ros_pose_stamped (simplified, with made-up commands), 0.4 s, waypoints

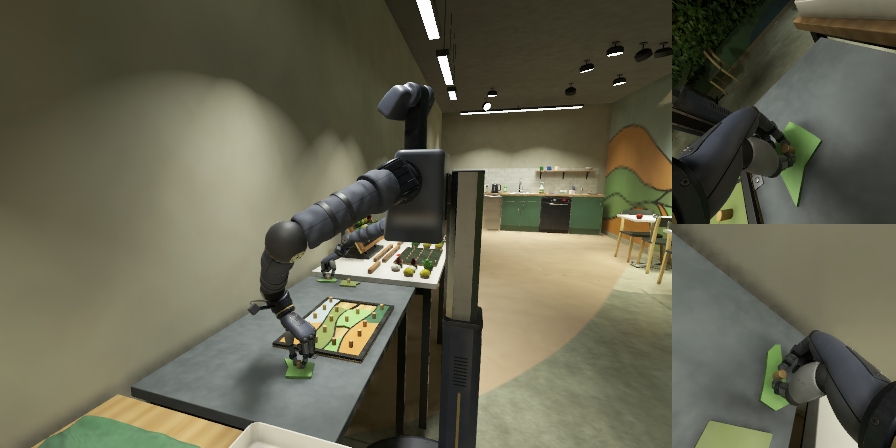R 559 -531 826, 0 0 -100, 100 0 0, 5, tips 15 31 124, 16 59 125, 7 43 74, -10 40 66, -21 39 59. L 314 302 826, 0 0 -100, 98 -17 0, 2, tips 15 -34 125, 16 -60 126, 6 -44 74, -10 -40 66, -21 -39 59. Base. Camera -122 1165 1354, 35 -93 -14, -94 -35 0
right_pose: {position: {x: 0.5593, y: -0.5312, z: 0.8263}, orientation: {x: -0.708, y: -0.706, z: -0.002, w: 0.001}}
right_gripper: {position: 0.0050}
right_thumb: {thumb_x: 0.0154, thumb_y: 0.0313, thumb_z: 0.1239}
right_index: {index_x: 0.0161, index_y: 0.0595, index_z: 0.1254}
right_middle: {middle_x: 0.0065, middle_y: 0.0432, middle_z: 0.0739}
right_ring: {ring_x: -0.0100, ring_y: 0.0399, ring_z: 0.0656}
right_little: {little_x: -0.0211, little_y: 0.0393, little_z: 0.0593}
left_pose: {position: {x: 0.3142, y: 0.3020, z: 0.8259}, orientation: {x: -0.766, y: -0.643, z: 0.000, w: 0.003}}
left_gripper: {position: 0.0024}
left_thumb: {thumb_x: 0.0150, thumb_y: -0.0345, thumb_z: 0.1248}
left_index: {index_x: 0.0155, index_y: -0.0597, index_z: 0.1257}
left_middle: {middle_x: 0.0061, middle_y: -0.0440, middle_z: 0.0744}
left_ring: {ring_x: -0.0097, ring_y: -0.0400, ring_z: 0.0661}
left_little: {little_x: -0.0213, little_y: -0.0392, little_z: 0.0592}
base: {forward: 0.0000, left: 0.0000, turn_left: 0.000}

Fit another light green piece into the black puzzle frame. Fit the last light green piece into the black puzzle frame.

right_pose: {position: {x: 0.5585, y: -0.5302, z: 0.8343}, orientation: {x: -0.708, y: -0.706, z: -0.002, w: 0.001}}
right_gripper: {position: 0.0004}
right_thumb: {thumb_x: 0.0153, thumb_y: 0.0357, thumb_z: 0.1232}
right_index: {index_x: 0.0162, index_y: 0.0532, index_z: 0.1238}
right_middle: {middle_x: 0.0064, middle_y: 0.0433, middle_z: 0.0736}
right_ring: {ring_x: -0.0100, ring_y: 0.0409, ring_z: 0.0646}
right_little: {little_x: -0.0211, little_y: 0.0393, little_z: 0.0584}
left_pose: {position: {x: 0.3144, y: 0.3021, z: 0.8259}, orientation: {x: -0.766, y: -0.643, z: 0.000, w: 0.003}}
left_gripper: {position: 0.0002}
left_thumb: {thumb_x: 0.0160, thumb_y: -0.0435, thumb_z: 0.1218}
left_index: {index_x: 0.0166, index_y: -0.0513, index_z: 0.1234}
left_middle: {middle_x: 0.0062, middle_y: -0.0441, middle_z: 0.0692}
left_ring: {ring_x: -0.0096, ring_y: -0.0400, ring_z: 0.0609}
left_little: {little_x: -0.0204, little_y: -0.0403, little_z: 0.0550}
